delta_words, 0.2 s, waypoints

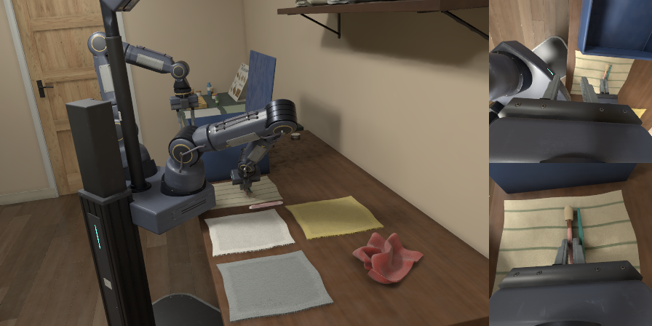R -58 686 1653, -14 74 66, 98 0 20, 9. L -271 429 1736, 0 100 0, 98 0 20, 40. Base. Camera 711, -3 33 94, 100 8 0

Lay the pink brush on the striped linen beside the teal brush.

R down 4 close 2 L right 0 tipaway 0 B500500500
